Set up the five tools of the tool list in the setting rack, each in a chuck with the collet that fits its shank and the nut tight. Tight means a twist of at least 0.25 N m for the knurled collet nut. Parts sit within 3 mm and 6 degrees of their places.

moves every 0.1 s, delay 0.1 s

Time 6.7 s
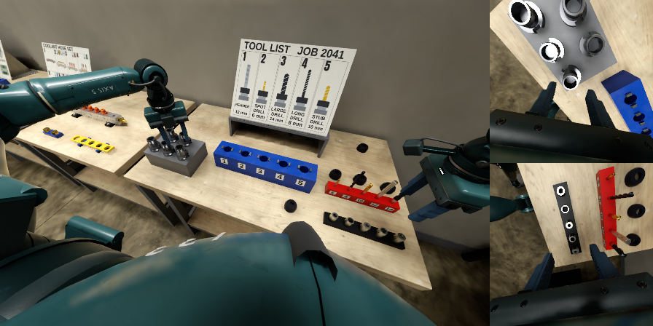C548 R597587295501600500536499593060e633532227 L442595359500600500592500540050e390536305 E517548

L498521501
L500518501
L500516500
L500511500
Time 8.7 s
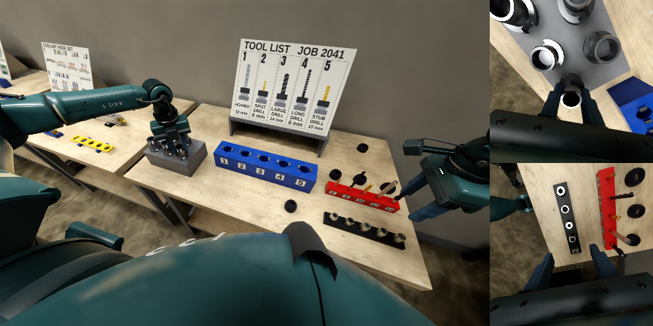C548 R597587295501600500536500593060e633532227 L441603359500600499592500540031e390538305 E517548

L500464501
L501459501
L503457500500501500500
L508458499e504486504
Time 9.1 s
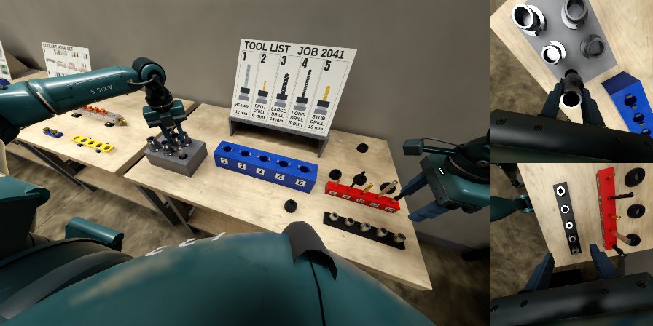C548 R597587295501600500536499593060e633532227 L441588359500600499592500540031e390534305 E517548

L521468497
L534481495
L541492494
L544496495e523494518
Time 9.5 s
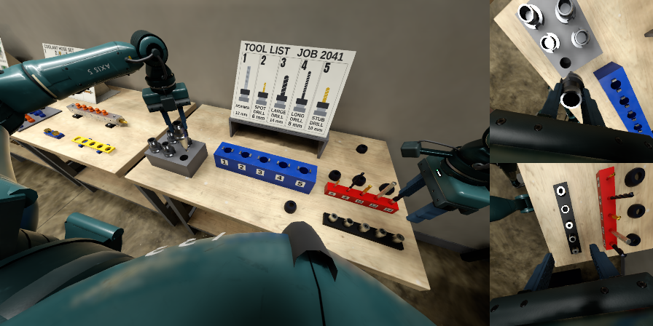C548 R595591298501600500535500594060e631535230 L448580359500600499592500540031e393535312 E517548

Re500502500 L544499493
L544498493e526496518
Re500496500 L544498493
L544501494
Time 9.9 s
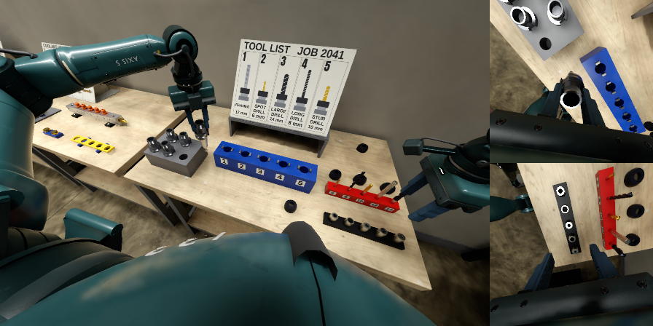C548 R597587295501600500536499593060e633532227 L471577354500600500592500539031e408529318 E517548

L546498495
L545499493
L545497493
L545498493
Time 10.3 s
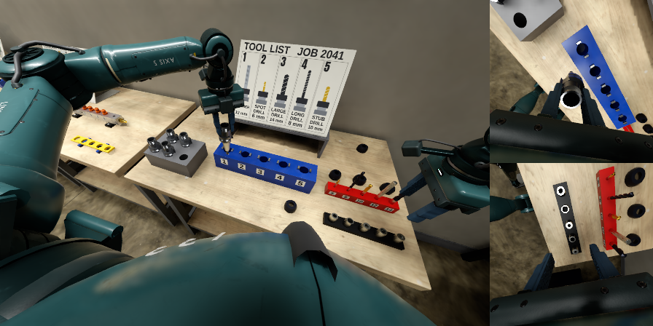C548 R594590298501600500535500594060e631534230 L487580354500600499592500540031e420530326 E517548

L545499494
L544499494
L544499493
L544499493
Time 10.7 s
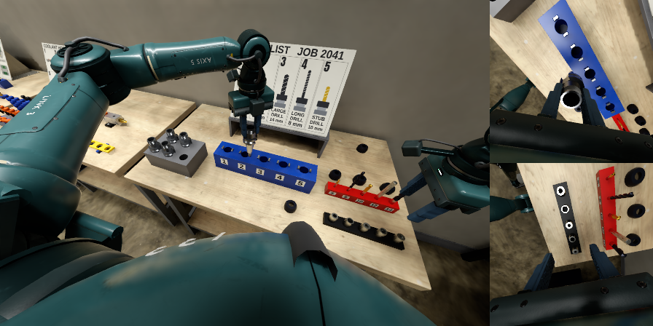C548 R594590298501600500535500594060e630534230 L506580351500600499592500540031e437530330 E517548

L543499494
L543499495
L543499495
L544499494
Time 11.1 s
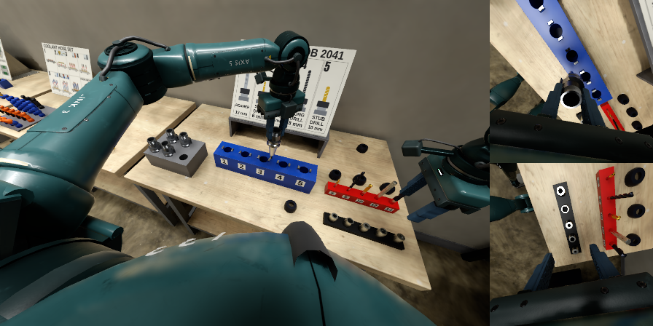C548 R594590298501600500535499594060e630534230 L525580349500600499592500540031e455530330 E517548

L543500492
L540502491
L533503492
L526503493
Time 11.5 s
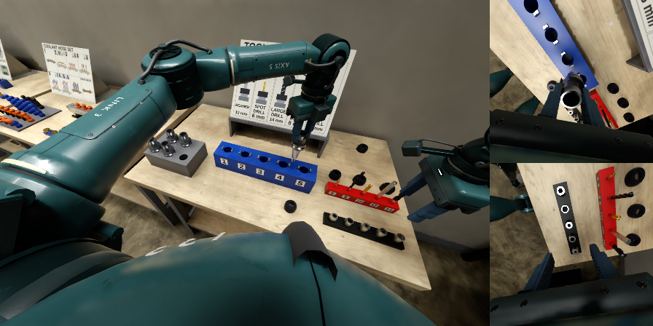C548 R594590298501600500535499594060e630534230 L543581345500600499592500540031e472531325 E517548

L518502495
L511501497
L505500498
hold
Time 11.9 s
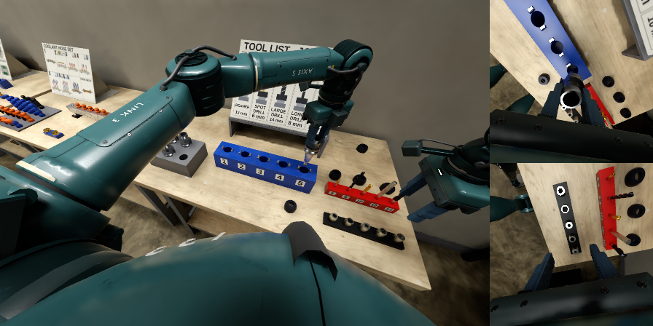C548 R594590298501600500535499594060e630534230 L550583343500600499592500540031e478532323 E517548

L500498500
hold
hold
L500501500
L501504500
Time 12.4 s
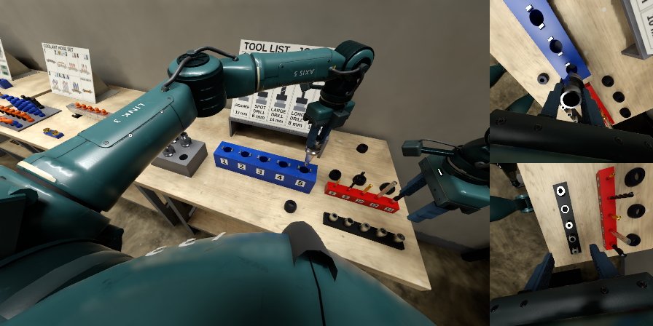C548 R594590298501600500535499594060e630534230 L550583343500600500592500540031e478532323 E517548

L501509500
L501512500
L501517500
L502521500500499499500
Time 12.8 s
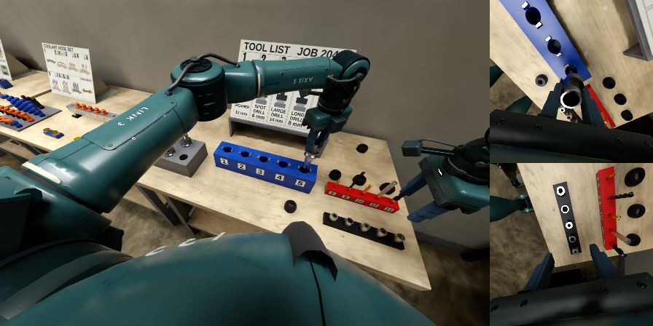C548 R594590298501600500535499594060e630534230 L550589344500600500592500540031e479535323 E517548

L501523500
L500523501500500500500
L499519500
L499515499
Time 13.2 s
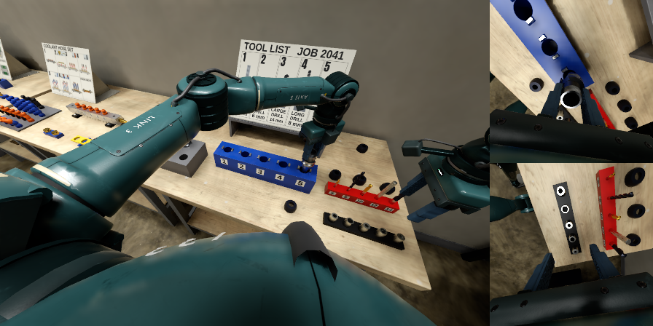C548 R594590298501600500535500594060e630534230 L551599344501600499592500540031e479540323 E517548

L499509500
L500505500
L500501500
hold
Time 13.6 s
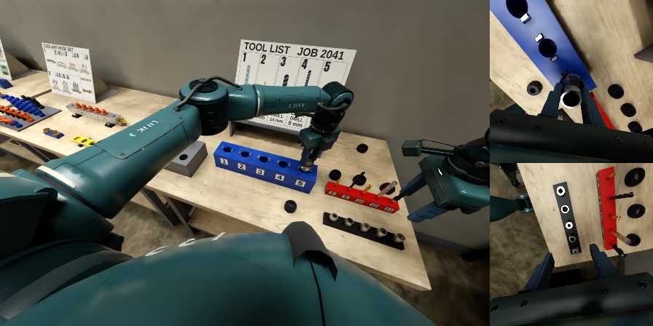C548 R594590298501600500535499594060e630534230 L551603344501600499592500540031e479542323 E517548

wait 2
L500499500
L500500500
L500501499
L500502499
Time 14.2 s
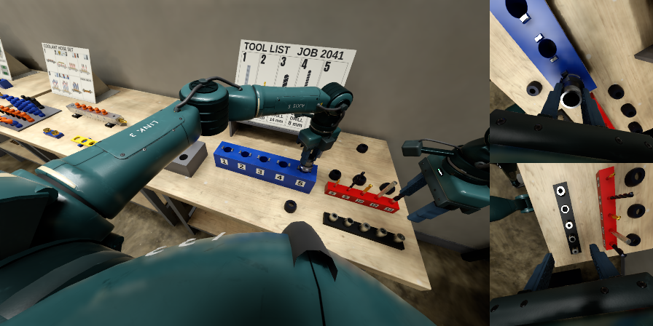C548 R594590298501600500535500594060e630534230 L551603344501600499592500540031e479542323 E517548

L500503500
L500504500
L501503500
L501503499
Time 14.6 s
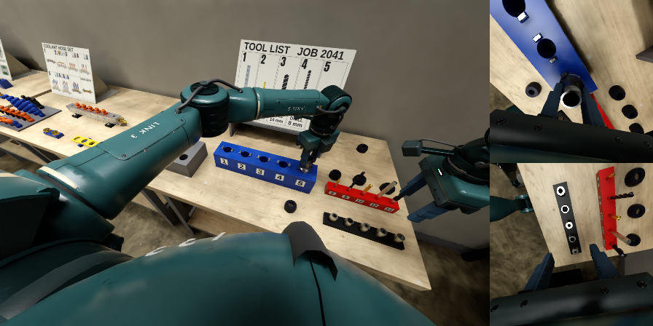C548 R594590298501600500535500594060e630534230 L551605344501600500592500540031e479543322 E517548

L501503500
L501504500
L501499500500500500500
hold
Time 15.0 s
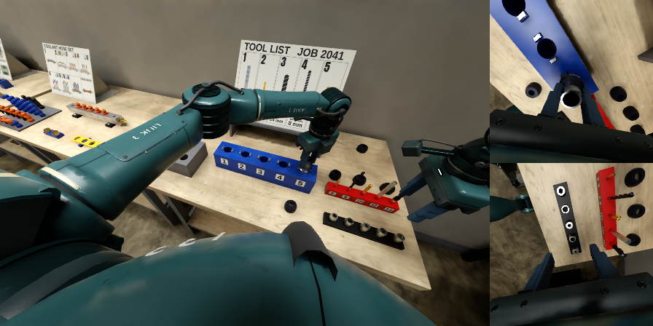C548 R594590298501600500535499594060e631535230 L551606344500600499591500540031e480544322 E517548

hold
hold
L501497500
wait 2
L501499500
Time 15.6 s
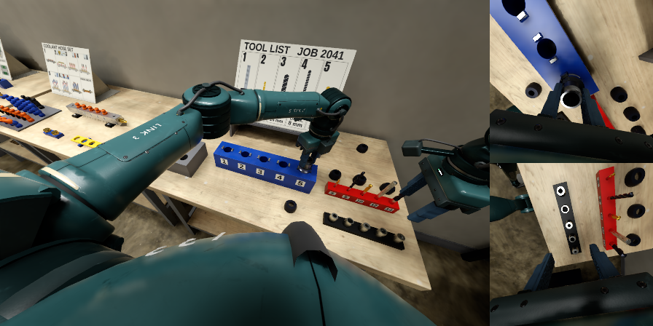C548 R594590298501600500535499594060e630534230 L550606344499600499591501540031e480544322 E517548

L501501500500500499500
L501503500
L501503500
L501502500
L501503500
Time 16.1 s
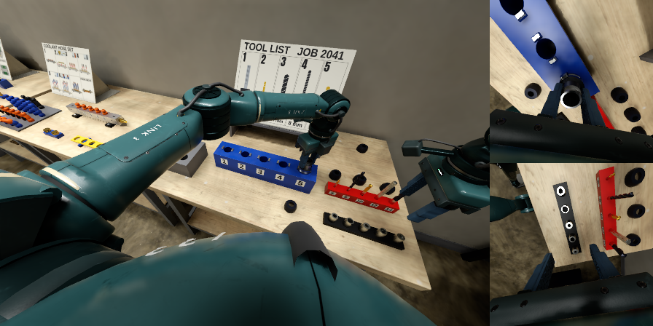C548 R594590298501600500535499594060e631534230 L550607344500600499591500540031e480544322 E517548

hold
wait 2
L500499500500500500500
hold
hold
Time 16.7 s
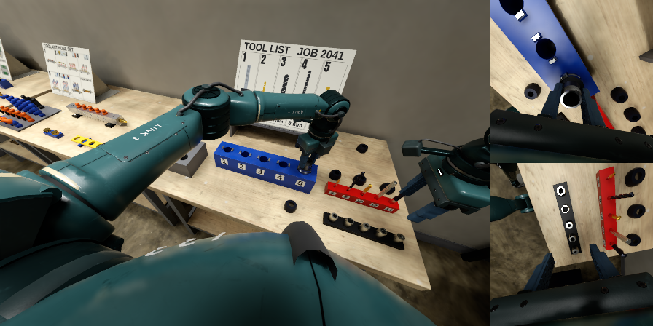C548 R594590298501600500535500594060e631535230 L550607344500600500591500540031e480544322 E517548

hold
L500498500
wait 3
L500500500500500500517
hold
hold
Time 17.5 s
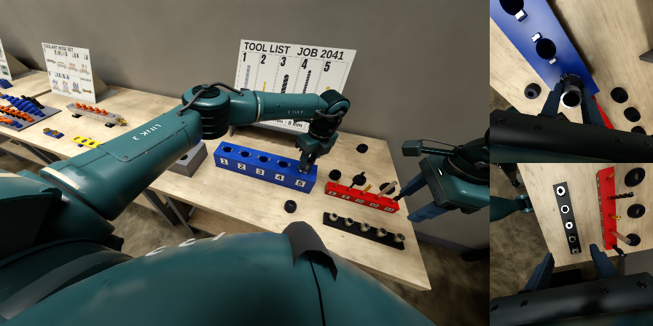C548 R594590298501600500535499594060e630534230 L550607344500600500591500540035e479544322 E517548

hold
hold
hold
L501498500
L501495499
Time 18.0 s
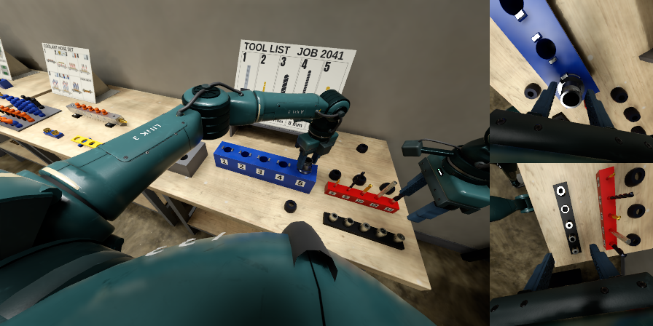C548 R594590298501600500535499594060e631534230 L550607344500600500591500540048e480544322 E517548

L501486500
L499478501
L494471502
L487470504500501499500
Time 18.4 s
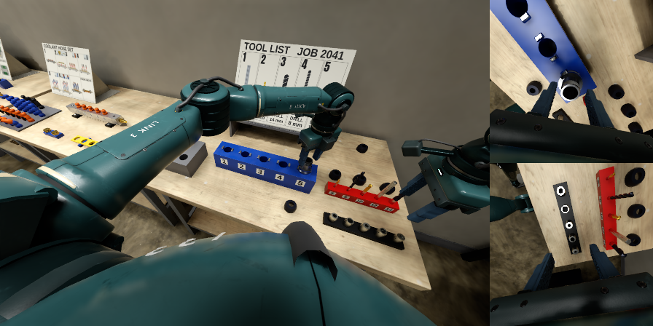C548 R594590298501600500535499594060e630534230 L550600344500600500592500540048e478540323 E517548

L474479508
L464491511
L459499513
L458501513
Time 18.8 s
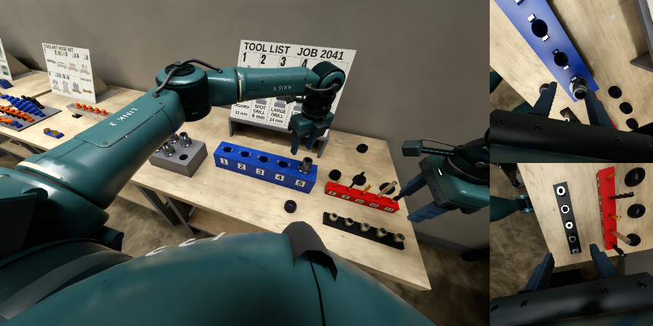C548 R594590298501600500535499594060e630534230 L538593348501600500592499540048e463537329 E517548

L457501512
L456500512
L457499513
L458499513
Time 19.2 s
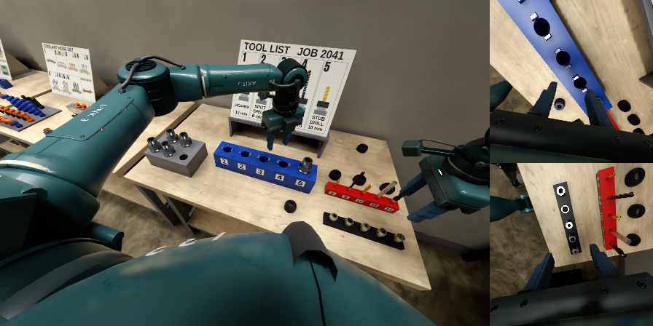C548 R594590298501600500535499594060e630534230 L519593353501600500592499540048e446536331 E517548

L457500513
L456501514
L457501513
L457500513
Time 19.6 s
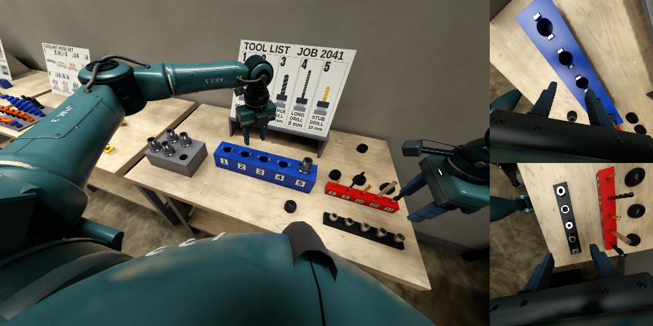C548 R594590298501600500535499594060e630534230 L501593359501600500592499540048e430537330 E517548

L458500513
L459500514
L459501515
L459500514
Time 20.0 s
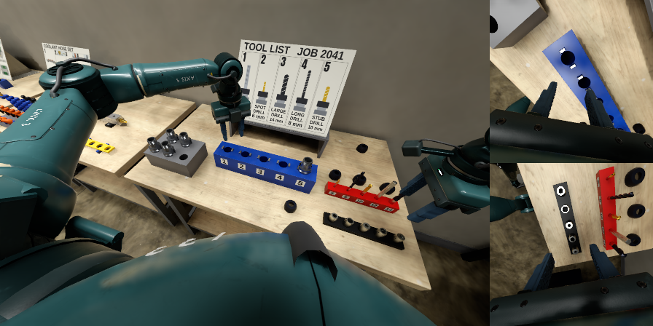C548 R594590298501600500535499594060e631534230 L483593365501600500592499539048e417537326 E517548

L458500513
L458500512
L457500513e479497489
L457499513
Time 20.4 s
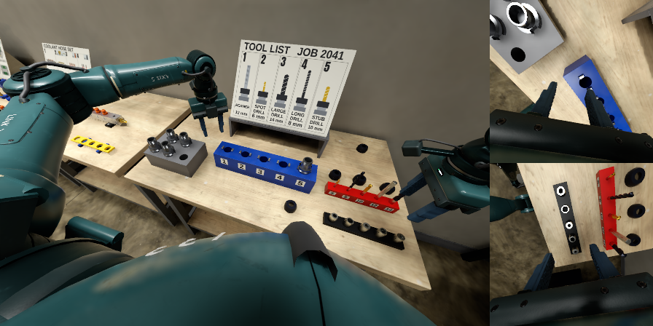C548 R594590298501600500535499594060e631535230 L464593370501600499592499540048e406537321 E517548

L459499513
L459501512
L459504513
L462508513
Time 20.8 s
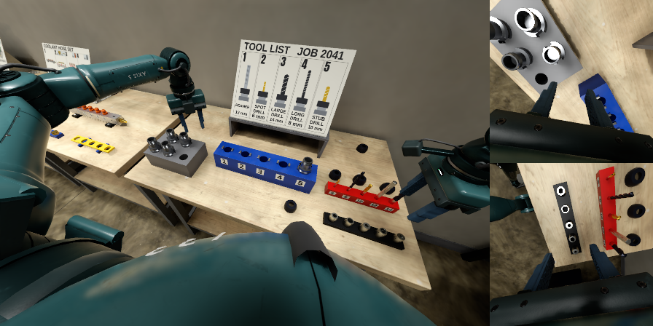C548 R597587295501600500536499593060e633532227 L452590374501600499592499539048e404535316 E517548

L474519510
L486529505
L495531502
L498526500
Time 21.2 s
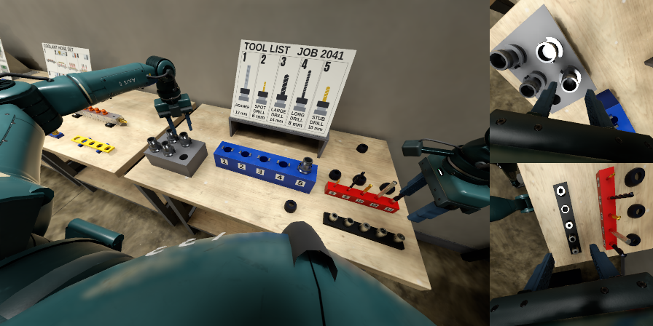C548 R598587295501600500536499593060e633532227 L440600378501600499592499539048e402539315 E517548

L500518500
L500512499
L501506500
hold
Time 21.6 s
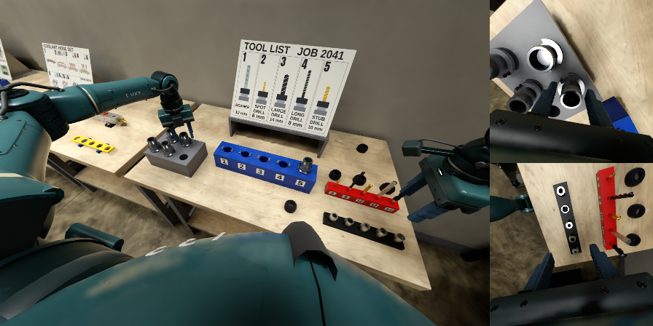C548 R597587295501600500536499593060e633532227 L440607378501600499592499539048e402541315 E517548

L500500500
hold
L500500500500500500460
L500500500500500500460
L500500500500500500460
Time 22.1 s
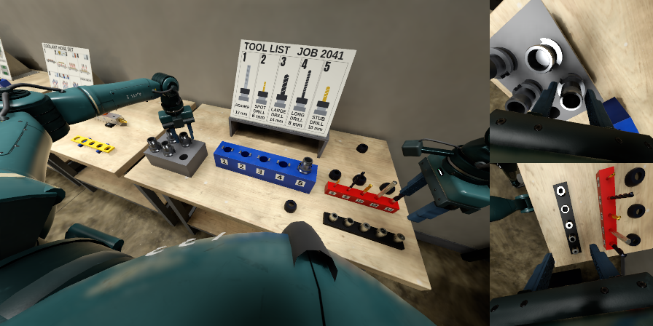C548 R597587295501600500536499593060e633532227 L440607378501600500592499539038e402541315 E517548

L500500500500500500462
hold
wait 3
L500496500
L500491500
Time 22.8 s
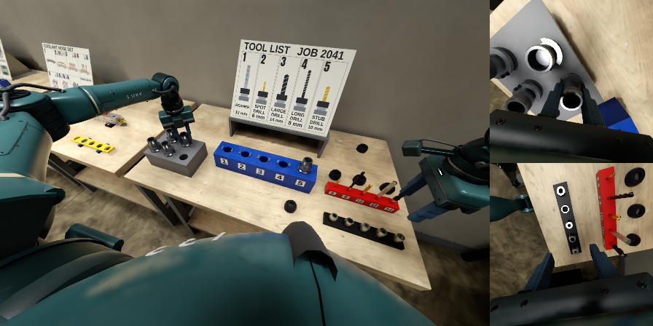C548 R597587295501600500536499593060e633532227 L440607378500600499592500539031e402541315 E517548

L500481500
L501473500
L500464500
L500459500e499483499
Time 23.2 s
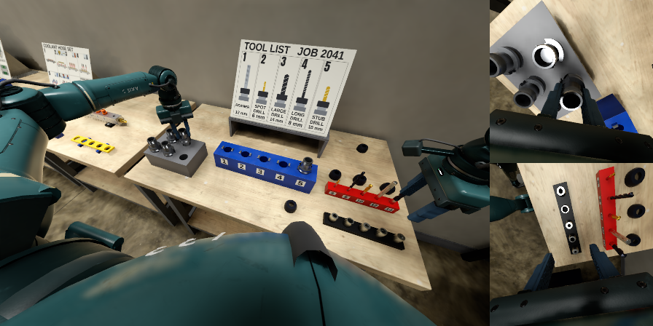C548 R597587295501600500536500593060e633532227 L440601378501600499592500539031e401539314 E517548

L502457500500499500500
L506458499
L518467494
L531476490
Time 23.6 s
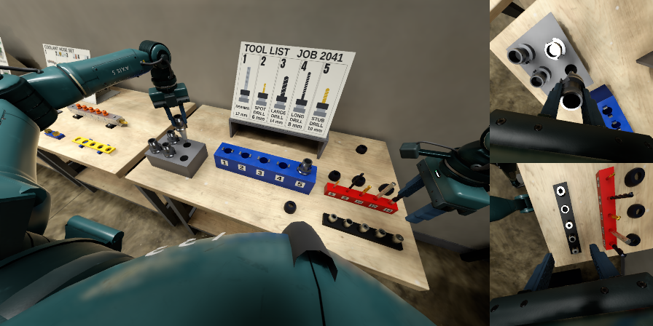C548 R594591298501600500535499594060e631535230 L437587379501600499592500540031e398536316 E517548

L539487488
L543494488
L543498487
L543498486e519495510
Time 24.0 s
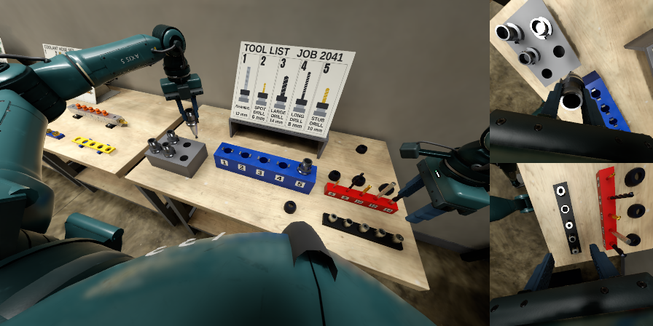C548 R594591298501600500535500594060e631535230 L455581374500600499592500540031e405534320 E517548

L543497487
L543497488
L544497487
L543498486
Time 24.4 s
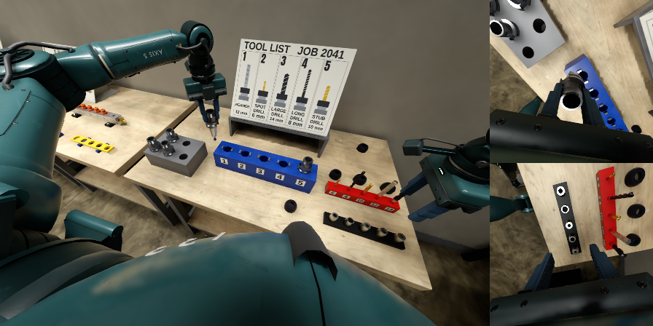C548 R597587295501600500536499593060e633532227 L477576366500600499592500540031e419528323 E517548

L543498486
L543499487
L543499487
L543499487
